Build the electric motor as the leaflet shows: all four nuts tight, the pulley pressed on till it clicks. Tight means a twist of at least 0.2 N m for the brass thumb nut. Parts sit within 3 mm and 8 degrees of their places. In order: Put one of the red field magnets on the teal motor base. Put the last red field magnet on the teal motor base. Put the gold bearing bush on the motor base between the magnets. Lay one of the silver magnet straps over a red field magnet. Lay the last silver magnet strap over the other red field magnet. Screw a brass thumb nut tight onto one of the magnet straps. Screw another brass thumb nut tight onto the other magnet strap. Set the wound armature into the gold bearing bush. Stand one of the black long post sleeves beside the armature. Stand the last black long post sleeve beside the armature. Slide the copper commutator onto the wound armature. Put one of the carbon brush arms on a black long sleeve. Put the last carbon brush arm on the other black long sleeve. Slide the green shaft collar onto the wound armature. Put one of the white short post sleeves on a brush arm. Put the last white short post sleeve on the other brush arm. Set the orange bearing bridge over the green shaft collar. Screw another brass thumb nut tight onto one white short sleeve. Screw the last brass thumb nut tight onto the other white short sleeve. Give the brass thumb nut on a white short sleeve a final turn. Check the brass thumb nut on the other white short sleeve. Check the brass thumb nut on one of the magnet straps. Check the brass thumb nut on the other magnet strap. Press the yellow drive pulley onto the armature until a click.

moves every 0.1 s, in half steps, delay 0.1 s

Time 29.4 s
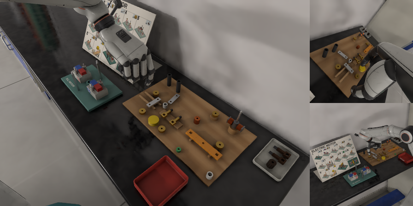C547 R485619392500600499586499448049t521518676i522615678m509562605r486557593l470556584e398523324

R616494462500474496500
R616492462500474496500
R616492462500474496500
R618494464500476496500
R618496464503478495500
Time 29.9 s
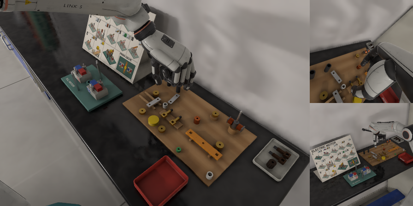C547 R517617382501600498596498471049t521518676i522615678m509562605r486557593l470556584e409526320

R616504462503478495500
R613514463502480497500
R600530469500484496500
R573546478502490494500
R544550487503494495500
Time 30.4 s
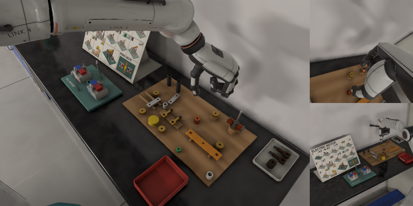C547 R548620372502600498599498490049t521518676i522615678m509562605r486557593l470556584e426538319

R518546495
R503532499
R496514502
hold
hold
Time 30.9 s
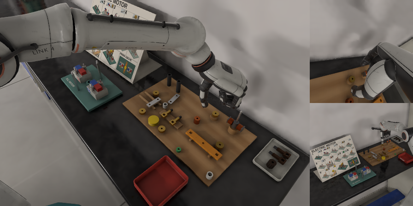C547 R555631371503600499600497493049t521518676i522615678m509562605r486557593l470556584e431543319

hold
hold
hold
R496496500
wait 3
R496510500t500503500i500497500
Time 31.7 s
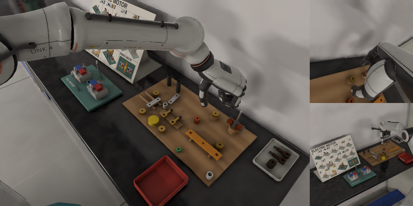C547 R554630371504600500600496493049t521518676i522615678m509562605r486557593l470556584e431542319

R496522500t500509500i500492500
R497530501t500512500i500488500
R498530499t500511500i500488500
R497530498t500510500i500489500
R497530498t500509500i500491500
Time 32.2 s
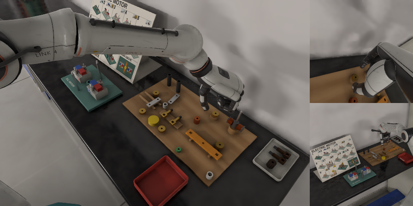C547 R554636371504600500600496493032t521529677i522603678m509562605r486557593l470556584e432544319

R498524499t500502500i500497500
R498520499t501512497i501487497m500500497r500501497l500500497
R498510499t500502500i499498500m500500501r500500501l500499500
Rt500506499i500494499m500500499r500500499l500500499
Rt501514497i502487497m500500497r500500497l500501498
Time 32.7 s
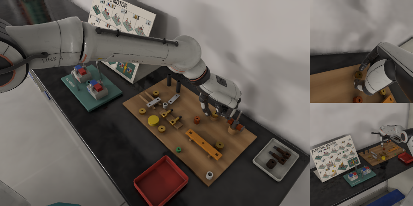C547 R554643371504600500600496493013t522542675i522590676m509561604r486557592l470556583e433546320

Rt500499500i500499500m500500501r500500501l500500501
Rt500501500i500500501m500500498r500500499l501500499
Ri499501500m500501497r500501498l501500498
Rt500502500i500498500m500500496r500500496
Rt500503500i500498500m500500497r500501497l500501497
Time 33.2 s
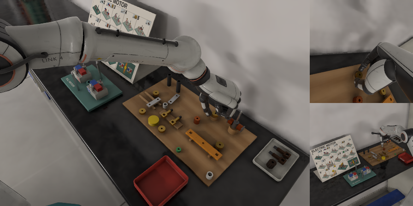C547 R554643371504600500600496493011t522543675i522588677m509562602r486557591l470556582e433546320

hold
Rt500503500i500498500
Rt500504499i500497499
hold
Ri500497499
Rt500505499i500497499
Rt500506499i500496499m500500499r499500499
Rt501507499i501495499m500500498r499500498l500500499
R498496499t501508499i501494499l500500498
R498480499t501508498i501493498m500501497r500501497
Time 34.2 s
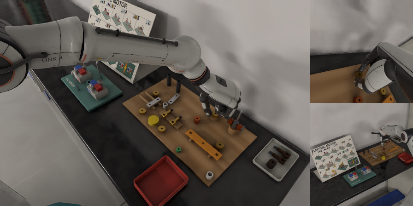C547 R554643371504600500600496493008t522545676i522586677m509562598r486558587l469557579e433546320

R494458501t501510498i501491498l501501498
R476436508t500511497i501489497m500501497r500501498
R452428517t501512497i502488497r500501498l501501498
R422438529t501513496i502487496m500500498r500501498
R400456538t501514496i502486496m500500498r500501498l500500498
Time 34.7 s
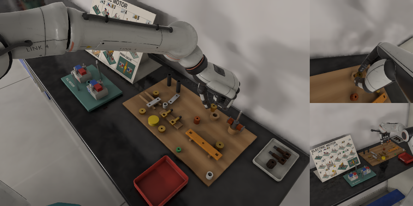C547 R549632373504600500600496493007t522546676i522586677m510563594r486559584l470558576e427539319

R385472543t501515496i502485495m500500498r500501498
R383482542t501516496i502484495m500500497r499501498l500501498
R381490545t501517495i503483494r499501498
R381492545
R382494544
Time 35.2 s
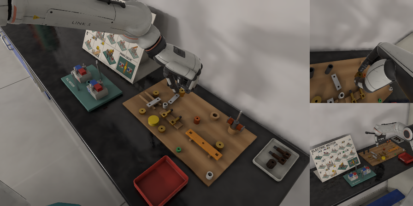C547 R520624384505600500600495493007t522546676i522585677m510563591r485560581l469559573e409525318

R379494544m499501499r500501499l500500499
R382494544
R378494546
R377492545
R382492544
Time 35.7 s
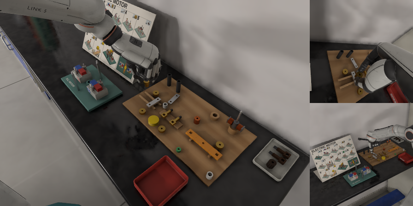C547 R488623396505600500600495493007t522546676i523585677m509564590r485561580l468559572e394519317

R382494544
R382496544
R379496544
R379498544
R382508544
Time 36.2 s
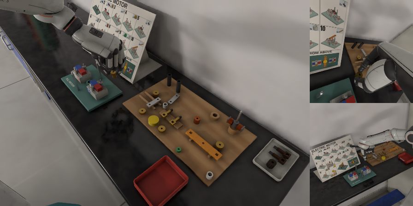C547 R456622408505600500600495493007t522546676i523585677m509564590r485561580l468559572e384517318

R389522541
R410542533
R438554522
R466556512
R489542502
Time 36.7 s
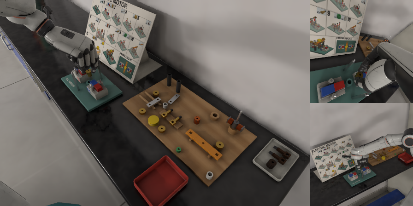C547 R430630418505600499600495492007t521547676i523585677m509564589r485561580l468559572e378519325

R499522497
hold
R499498497
hold
hold
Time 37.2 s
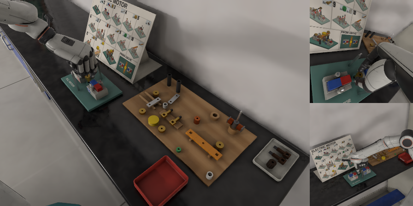C547 R428636418504600499600496493007t521547676i523585677m509564589r485561580l468559572e378521328

hold
R502496497
R503496495
hold
hold
R501498498
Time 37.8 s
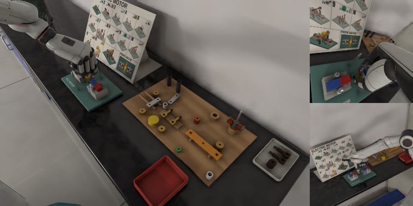C547 R429636418504600499600496493007t521547676i523585677m509564589r485561580l468559572e378521327

hold
R501500498
R500502500
R500504500498500499500
R500506500
R501508498
R499510497
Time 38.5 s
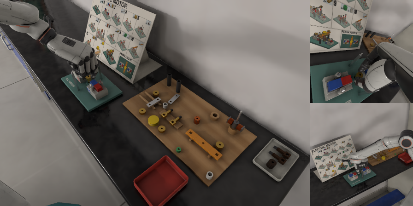C547 R429637419504600498600496493007t521547676i523585677m509564589r485561580l468559572e378522329

R499510497
R499498497t503517495i502485495r500500499
hold
hold
hold
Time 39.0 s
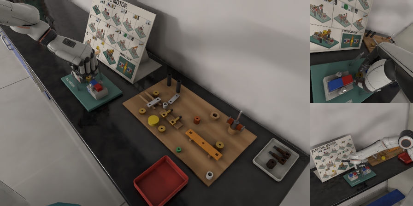C547 R429638419504600498600496493007t522546676i523585677m509564589r486561579l468559572e378522329

hold
hold
hold
R499498494
R497500493
R499500494
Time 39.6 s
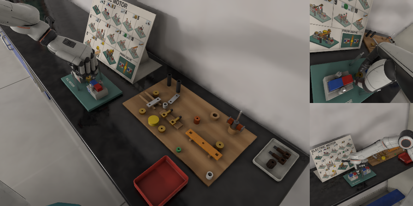C547 R429638419504600498600496493007t523546676i523585677m509564589r486561579l468559572e378522329

hold
R502500497
R504500498
hold
R501500498
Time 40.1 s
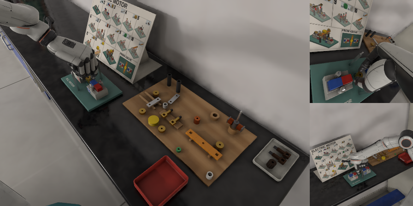C547 R429638418504600498600496493007t523546676i523585677m509564589r486561579l468559572e378522329

R500500500
Rt500517495
R498500499
hold
R498498496
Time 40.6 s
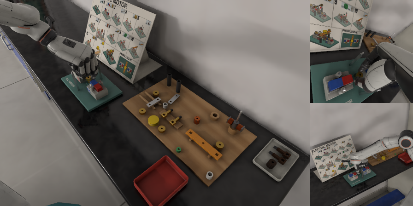C547 R429638419504600498600496493007t522547676i522585677m509564589r486561579l468559572e378522329

hold
R499500494
hold
R502498497
R504498498
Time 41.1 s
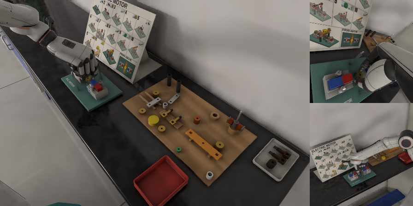C547 R428638418504600498600496493007t522547676i522585677m509564589r486561579l468559572e378522329

hold
hold
hold
R503498499494500501500
R503500502489498502500
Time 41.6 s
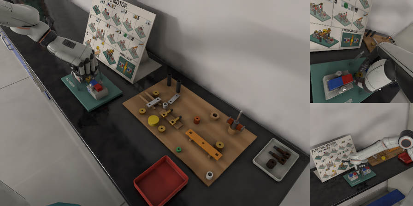C547 R429638418504600498600496493007t522546676i522585677m509564589r486561579l468559572e378522329

R503502502490498501500
R503502499496500500500
R502506497
R502506497
R502508497
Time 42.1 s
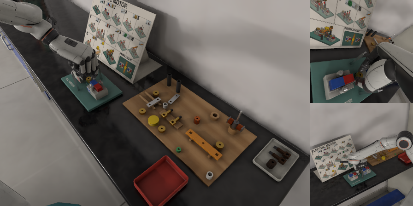C547 R429639419503600492600497494007t522546676i522585677m509564589r486561579l468559572e378524333

R502508497
R502508497
R502506497
R502504497
hold
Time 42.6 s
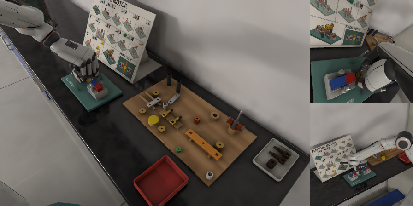C547 R429642419503600492600497494007t522546676i522585677m509564589r486561579l468559572e379524334

hold
R501498498
hold
hold
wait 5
R500500496t501514496i502488496
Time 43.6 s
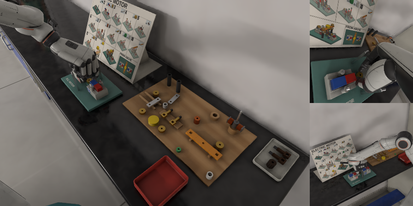C547 R429642419503600492600497494007t521547676i522585677m509564589r486561579l468559572e379525334

R502502494t501505499i501495499
Rt500499500i500501500
R502502497t500499500
Rt500498500i500502500
R500498496t500498500i500502500
R500480496t500496500i499504500
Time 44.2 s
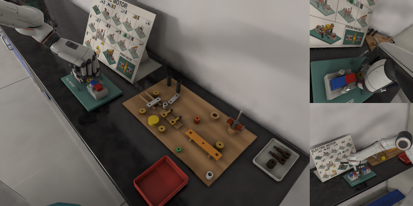C547 R429642419503600492600496494010t521544676i523586677m509564589r486561579l468559572e379524334

R500458496i499503500
R499440497m500499502r500499502l500499502
R499440497t500499500i499502500m500501505
R501462498t500499500i499503500m500500507r500497508l501497507
Rm500496508r500498505l501499504
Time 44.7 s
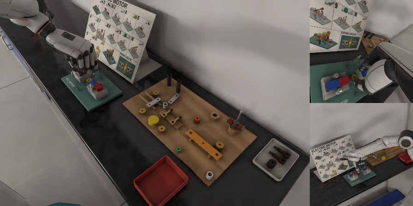C547 R429631419503600493600496494016t521540676i522591677m509564591r486560581l468558573e378521329

Rm500498509r500496506l502498508
Rr500497505
Ri500500501m500501502r500500503l501500502
R499498497t500494502i499508503
Rt500477504i499525504m500500501r500502501
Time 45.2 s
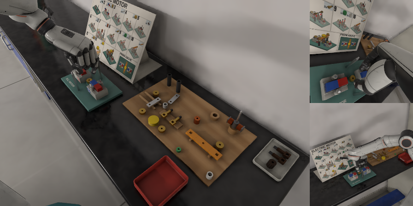C547 R429630419503600492600496494017t521540676i521594678m509562602r486556590l470556582e378521329

Rt500459502i499540501m500500503r500501502l500500501
Rt500455498i500540497r500500503l500499502
Rt500466495i501529494m500500503r500500503l501499503
Rl501500502
Rl501500502
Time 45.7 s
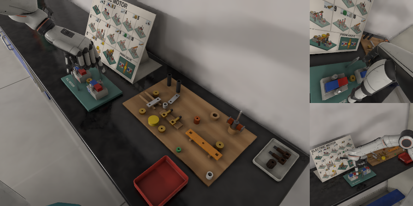C547 R429630419503600492600496494089t521490677i521640679m509561604r486557592l469556583e378521329

hold
R501496498t500503501i500499500
R502484497t500509501i500494500
R509476494500502500500t501514502i500491500
R535480486500504500500t500513500i500492499
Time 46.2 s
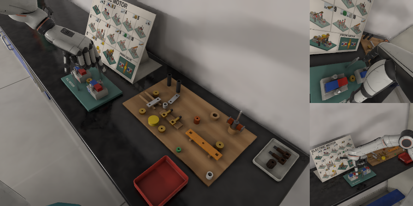C547 R429629419503600492600496494091t521488676i521639679m509561605r486557594l470556585e378521328

R562490480500508500500t500511500i500492499
R590496474503514499500t500510500i500490500
R609496467503518499500t500512500i500489500
R618494464504522498500t500511500i500488500
R618494464502524497500t500510500i500489498
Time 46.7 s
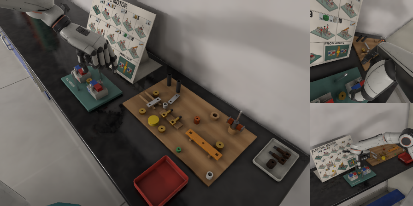C547 R448626414502600493599497484064t521507677i521623678m509561605r486557594l470556585e384522328

R615494464502526497500t500509499i500488491
R618496464503528495500t500509494i501488482
R618494464503528495500t500510487i502489481
R615496464502528494500t501508485i502490488
R617498465502528494500t500504491i501491496
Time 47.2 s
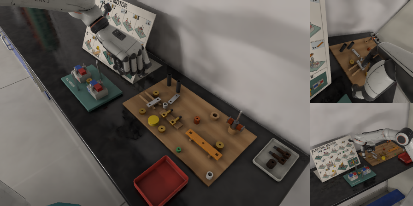C547 R480625405502600495591496460037t522524671i523602661m509561605r486557594l470556585e397528332

R614504466502526494500t501506489i500497499
R609512467500520496500t502510493i501496500
R598524470500518496500t500501500i500498499
R577540476502514497500t500502503i501494498m500500498r500500498l500500498
R553550484502510497500t500500499i500499500m500501500r500499500l500499500
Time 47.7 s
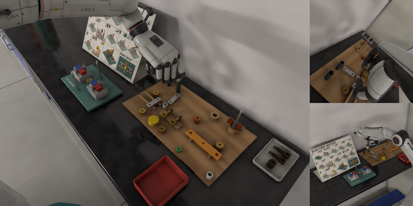C547 R510628396503600495580494440022t523535656i524594657m509561605r486557594l470556585e414541337

R526548493500504496500t501503496l500500501
R508540498r500500501l500500501
R497520501t501503498
R496506500t500504499i500498499
Rt501507498i501494498m500500496r500501497l501501497
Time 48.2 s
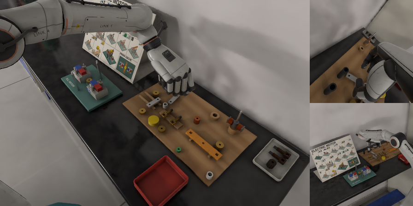C547 R518639394504600495577494437020t524536655i524593657m509562605r486557594l469555585e420549340

Rt500501500i500499500m499500500r499500500l501500500
Rt500501501i499502501r500500501
R498498499t500499501i499504501
Rm500500501
R496498500
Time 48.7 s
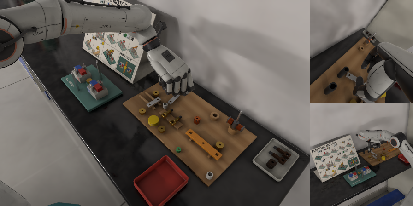C547 R518639394505600495577493437016t524540655i524592657m508562605r486557594l470555585e419548340

hold
hold
hold
R499512497t500502500i500499500
R499528497t501505499i501496499m500500498r500500498l500500498
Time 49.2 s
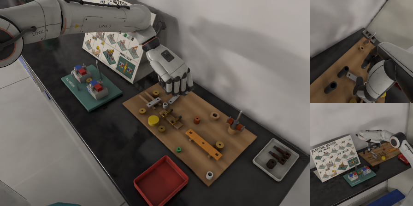C547 R518639394505600495577493437016t524540655i524593657m509562605r486557594l470555585e419548340

R499544497t500502500i500499500m500499500r499500500l500500499
R500548500t500504499i500496499m500500498r500500498l500500498
R498540499t500498500i500500501m500500502r500500501l500500501
R498526499
R498510499i500501500
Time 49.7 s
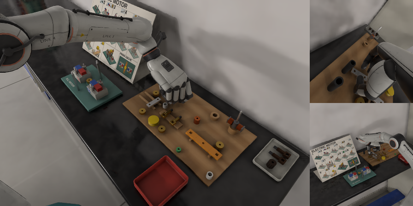C547 R518650394504600495577493437010t524544654i525590656m509562604r486557592l470555583e421552341

Rt500499501
R499498497
hold
Rt500503500i500497500
Rt500505500i500495500
hold
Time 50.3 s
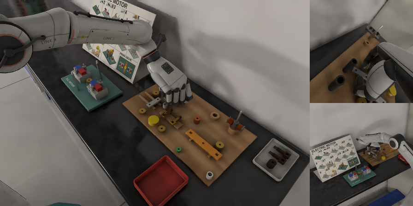C547 R518651394505600496577494437013t525542655i525591656m509562606r486557594l469555584e421553342

Rt500503500i501495500
Ri501495500
Rt500502500i501495500
Rt500502500i500495500
Rt500499500i499500500
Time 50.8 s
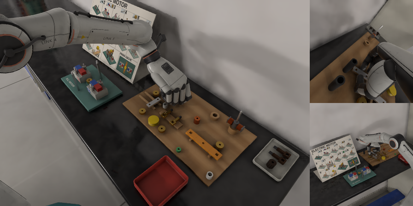C547 R518651394505600495577493437004t525547654i526584657m509562606r486557594l469555584e421553342

Rt500503498i500495497m500500498r500500499l501500499
Rt501509496i502490495m500499495r500500496l501501496
Rt502514494i503486493
Rm500500495r500500496l501501496
R498494499t501515494i502486493m500500495r500500496l501501497
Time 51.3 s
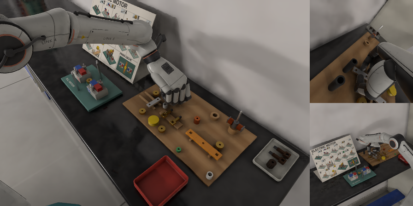C547 R518652394505600495577493437002t525548654i526581656m509561601r486557590l470556581e421553342

R496478500r500500496l501501497
R490456501m500500496r500501496l500501497
R470438502500502500500m500500496r500501496l500501497
R445430505502504501500
R415432510502506501500t502515493m500500496r499501496l500501497
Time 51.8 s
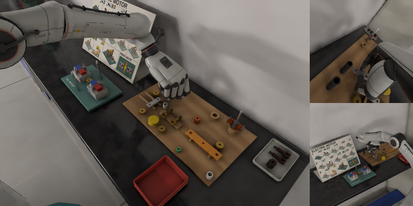C547 R515644394505600496577493436002t524548655i526581657m509561595r486558585l470558576e419548340

R395440512499506502500
R383452513499508502500m500501497r499501497l500501497
R377458514499510502500
R374462515498510503500m500502498r500502499
R372464516500508504500
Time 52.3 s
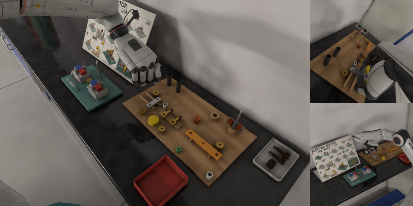C547 R488629398505600497573494432002t524548655i526581657m509562590r486559580l469559573e404534336

R374470515500508504500
R373472514500508504500m500501500r500502499
R383484513500508504500
R393498512498508503500
R413522511
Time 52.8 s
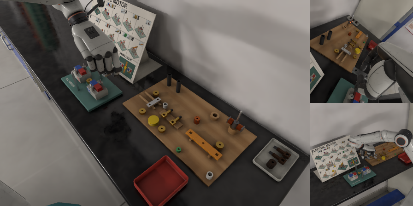C547 R454621402504600497568495426003t524548655i526581657m509564589r486561579l469559572e390526333

R441540507
R468548501501502503500
R489540498
R499524497
R499506497501500503500
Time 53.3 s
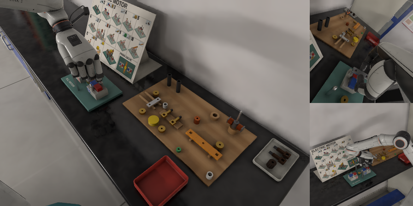C547 R440631404503600496565495425004t524548655i526581657m509564589r486561579l469559572e385528337

hold
hold
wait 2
R502500497
hold
R502500497
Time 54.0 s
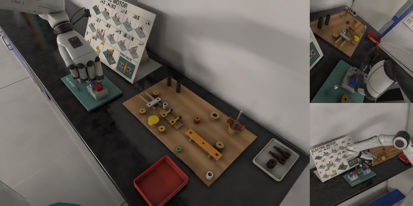C547 R440632404502600496565496425004t524548655i526581657m509564589r486561579l469559572e386528337

hold
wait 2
R499498497503502499500
R499498497506506499500
R500500496507508500500
R499502497
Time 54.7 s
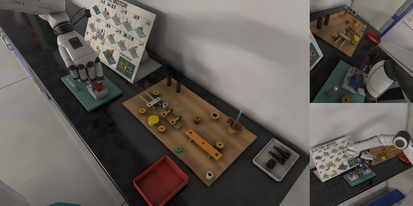C547 R440632404503600498564497423004t524548655i526581657m509564589r486561579l469559572e386528336

R499504497
R499506497
R501508498
R501508498
R499508497
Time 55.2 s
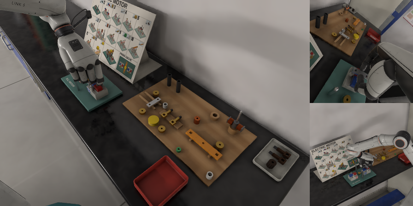C547 R440634404502600500562498422004t524548655i526581657m509564589r486561579l469559572e386528336

R499510497t503516492i503487493
R499510497
R499508497
R501506498
R501508498
